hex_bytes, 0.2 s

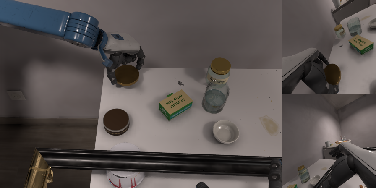R 212 569 204, 10 53 84, 91 -38 13, 136, tips 21 -15 175, 30 148 177, 6 149 178, -18 150 173, -40 147 146. L -51 734 655, 1 100 0, -78 1 -62, 59, tips 21 -11 177, 21 -122 178, 9 -61 98, -14 -57 87, -30 -57 79. Camera 790, 0 80 61, 100 0 0

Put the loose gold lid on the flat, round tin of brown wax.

8007FF8008008008000008008008008008008008008008008008008008008008008DA90672D7FE7F47F8AC78008008008008008008007F47EE7F37ED7F77F97F87EC
